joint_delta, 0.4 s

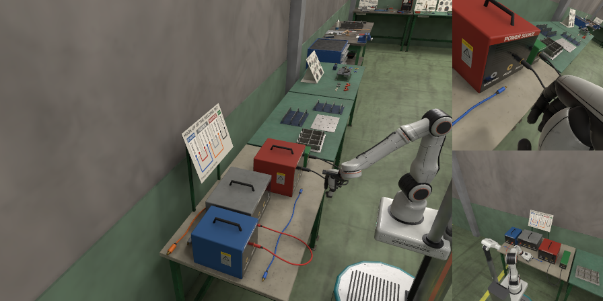R joints -27 -6 137 -66 66 114, 463 49 163, 17 6 -98, 33 -95 -1, 16, tips 24 40 154, 24 93 157, 9 62 105, -14 57 94, -30 56 85. Torso joints 559. Base. Camera 302 1554 1318, 39 -76 -52, -90 -44 -3

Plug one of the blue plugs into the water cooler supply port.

R500501499500501500500t500501500i500500500m500500500r500501500l500500500 B534567500
